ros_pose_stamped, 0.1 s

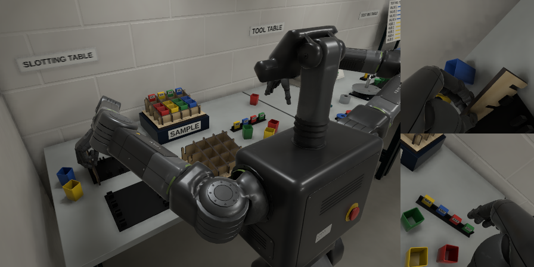R 425 -364 204, 0 0 -100, 100 0 0, 96, tips 15 -12 123, 21 106 124, 4 106 125, -13 107 122, -28 104 102. L 622 376 46, -18 0 -98, 0 -100 0, 1, tips 15 -40 124, 24 -56 125, 6 -55 125, -10 -40 64, -21 -39 58. Base. Camera -223 430 634, 72 -45 -53, -54 -84 -1
right_pose: {position: {x: 0.4252, y: -0.3643, z: 0.2036}, orientation: {x: -0.707, y: -0.707, z: 0.000, w: 0.002}}
right_gripper: {position: 0.0960}
right_thumb: {thumb_x: 0.0149, thumb_y: -0.0120, thumb_z: 0.1231}
right_index: {index_x: 0.0211, index_y: 0.1056, index_z: 0.1242}
right_middle: {middle_x: 0.0039, middle_y: 0.1063, middle_z: 0.1253}
right_ring: {ring_x: -0.0126, ring_y: 0.1067, ring_z: 0.1216}
right_little: {little_x: -0.0282, little_y: 0.1044, little_z: 0.1022}
left_pose: {position: {x: 0.6218, y: 0.3758, z: 0.0458}, orientation: {x: -0.996, y: 0.001, z: 0.090, w: 0.001}}
left_gripper: {position: 0.0010}
left_thumb: {thumb_x: 0.0149, thumb_y: -0.0396, thumb_z: 0.1239}
left_index: {index_x: 0.0240, index_y: -0.0557, index_z: 0.1250}
left_middle: {middle_x: 0.0061, middle_y: -0.0555, middle_z: 0.1252}
left_ring: {ring_x: -0.0100, ring_y: -0.0405, ring_z: 0.0642}
left_little: {little_x: -0.0211, little_y: -0.0394, little_z: 0.0576}
base: {forward: 0.0000, left: 0.0000, turn_left: 0.000}

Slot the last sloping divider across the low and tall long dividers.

right_pose: {position: {x: 0.4253, y: -0.3645, z: 0.2036}, orientation: {x: -0.707, y: -0.707, z: 0.000, w: 0.001}}
left_pose: {position: {x: 0.6220, y: 0.3750, z: 0.0464}, orientation: {x: -0.996, y: 0.001, z: 0.090, w: 0.001}}
left_gripper: {position: 0.0000}
left_thumb: {thumb_x: 0.0179, thumb_y: -0.0614, thumb_z: 0.1138}
left_index: {index_x: 0.0210, index_y: -0.0441, index_z: 0.1200}
left_middle: {middle_x: 0.0054, middle_y: -0.0433, middle_z: 0.1190}
left_ring: {ring_x: -0.0100, ring_y: -0.0404, ring_z: 0.0613}
left_little: {little_x: -0.0207, little_y: -0.0396, little_z: 0.0555}
